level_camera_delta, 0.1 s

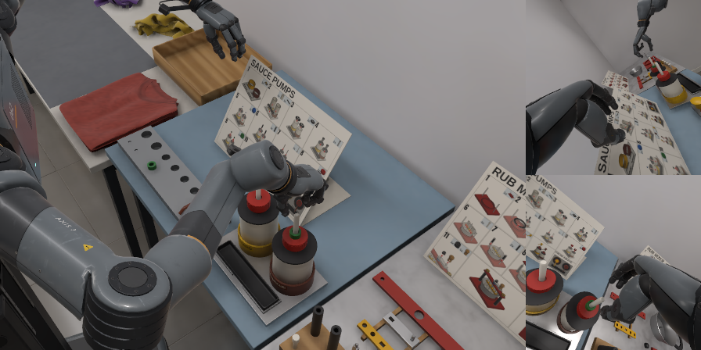R 70 809 663, 1 100 1, 82 -1 57, 46, tips 17 15 123, 26 78 125, 6 78 124, -13 40 67. L -92 766 1135, 28 93 -24, -71 37 60, 40, tips 16 -18 124, 26 -75 125, 6 -75 125, -13 -40 67. Base. Camera 1967, 0 74 68, 100 0 0

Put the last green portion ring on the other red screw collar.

R492500505500499500499t500500500i500500500m500500500r500500500 L500500500500500500501t500500500i500500500m500500500r500500500 B500500500
